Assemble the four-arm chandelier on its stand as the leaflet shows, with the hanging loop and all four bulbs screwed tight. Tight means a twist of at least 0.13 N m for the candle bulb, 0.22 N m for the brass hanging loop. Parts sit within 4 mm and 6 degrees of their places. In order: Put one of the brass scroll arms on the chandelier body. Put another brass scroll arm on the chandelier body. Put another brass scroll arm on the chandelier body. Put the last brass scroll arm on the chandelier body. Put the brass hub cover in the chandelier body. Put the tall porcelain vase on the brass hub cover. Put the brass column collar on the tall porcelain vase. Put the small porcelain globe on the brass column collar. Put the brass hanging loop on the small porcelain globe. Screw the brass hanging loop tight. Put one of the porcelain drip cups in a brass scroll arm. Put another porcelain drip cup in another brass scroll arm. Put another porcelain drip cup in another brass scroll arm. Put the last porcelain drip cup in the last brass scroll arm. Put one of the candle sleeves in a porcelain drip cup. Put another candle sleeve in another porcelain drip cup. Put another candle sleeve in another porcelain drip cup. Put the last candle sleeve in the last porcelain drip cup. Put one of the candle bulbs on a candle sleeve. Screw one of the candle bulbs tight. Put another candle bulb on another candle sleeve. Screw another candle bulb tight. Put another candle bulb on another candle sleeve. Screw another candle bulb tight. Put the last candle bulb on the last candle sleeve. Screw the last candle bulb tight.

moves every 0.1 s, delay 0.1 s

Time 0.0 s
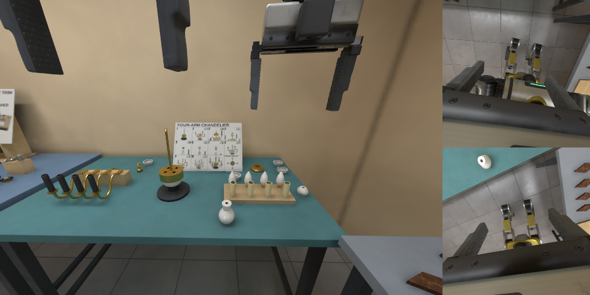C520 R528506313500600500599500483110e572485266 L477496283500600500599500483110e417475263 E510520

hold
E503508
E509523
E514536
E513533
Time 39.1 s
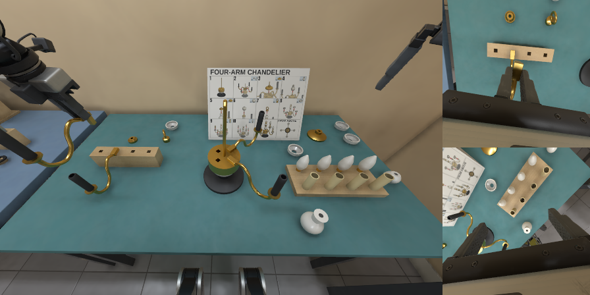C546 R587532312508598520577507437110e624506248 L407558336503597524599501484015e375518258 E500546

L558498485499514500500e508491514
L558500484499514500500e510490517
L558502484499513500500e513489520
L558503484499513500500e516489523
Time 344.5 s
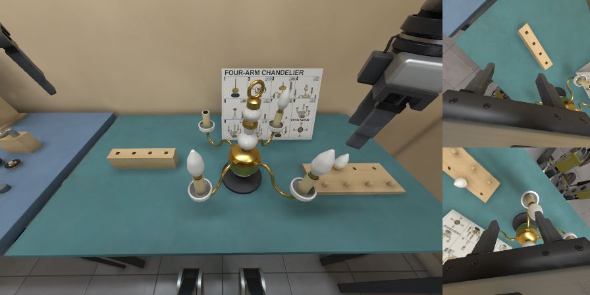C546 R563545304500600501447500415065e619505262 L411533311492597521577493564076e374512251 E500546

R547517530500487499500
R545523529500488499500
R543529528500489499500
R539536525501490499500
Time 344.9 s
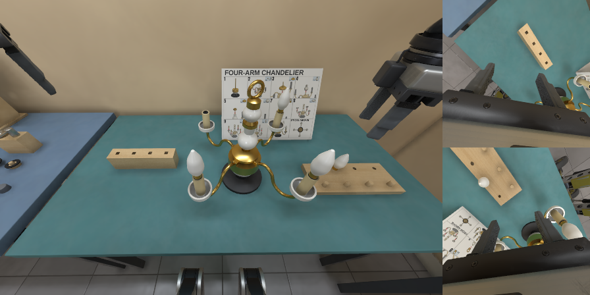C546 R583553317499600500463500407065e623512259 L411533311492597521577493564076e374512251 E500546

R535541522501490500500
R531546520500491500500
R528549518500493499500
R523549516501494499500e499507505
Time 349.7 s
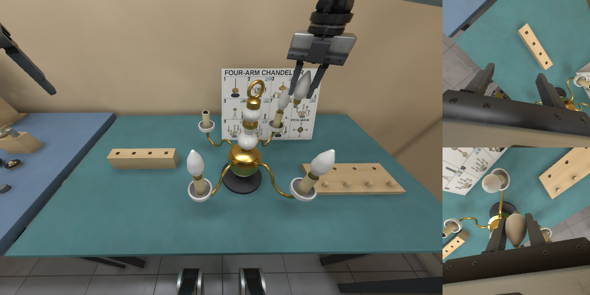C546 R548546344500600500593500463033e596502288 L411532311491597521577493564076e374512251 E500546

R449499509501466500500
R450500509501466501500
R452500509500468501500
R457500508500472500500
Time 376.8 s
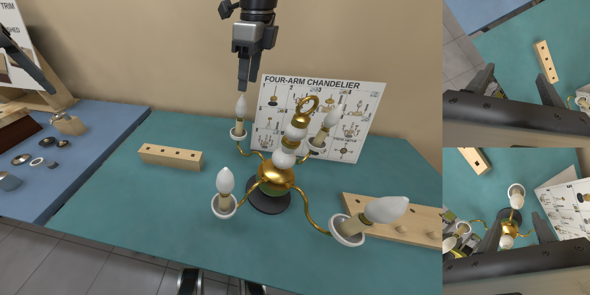C546 R518539346500600501551499586054e564484290 L411532311492598521577493564076e374512251 E500546

R524466480
R518475485
R512484490
R505493495
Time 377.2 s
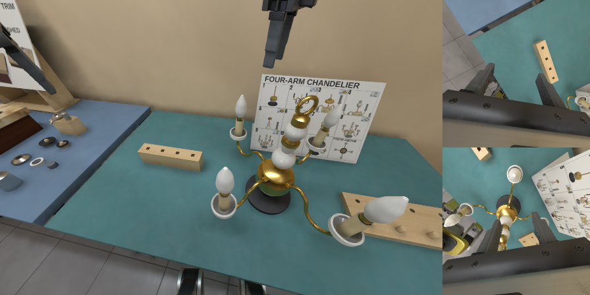C546 R528524338500600501551499586054e574477282 L411532312492597521577493564076e374512251 E500546

R501498499
hold
hold
hold
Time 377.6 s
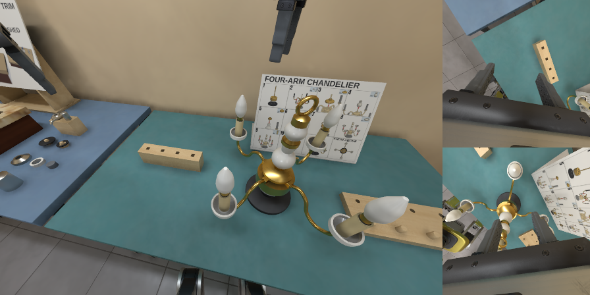C546 R529522337500600501551499586054e575477281 L411532311492597521577493564076e374512251 E500546

hold
hold
hold
hold
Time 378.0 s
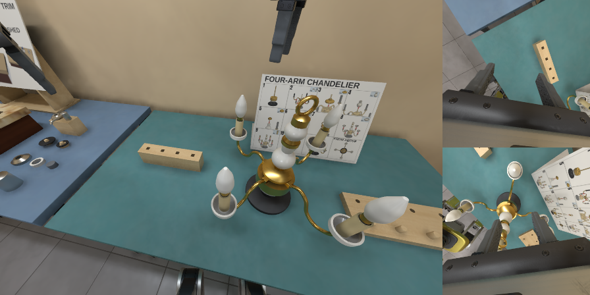C546 R529522337500600501551499586054e574477281 L411532311492597521577493564076e374512251 E500546

hold
hold
hold
hold
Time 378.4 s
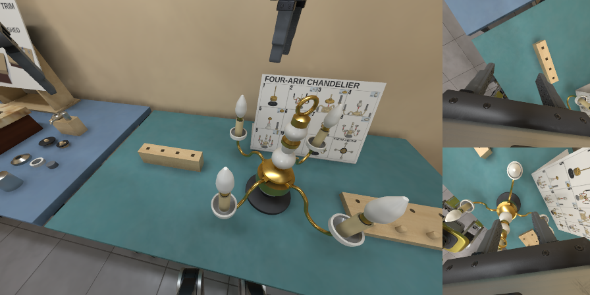C546 R529522337500600501551499586054e574477281 L411532311492597521577493564076e374512251 E500546

done
